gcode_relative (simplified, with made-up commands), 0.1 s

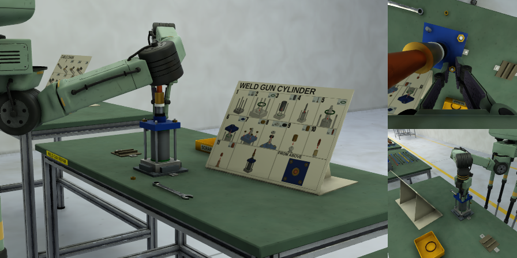R 691 103 172, -10 -11 -99, -26 96 -8, 13. Base. Camera -193 -1353 408, 56 81 -17, 82 -57 0

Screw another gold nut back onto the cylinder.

G91 G1 X0.2 Y1.2 Z0.0 A-1.0 B-1.3 C-11.3 S9.9
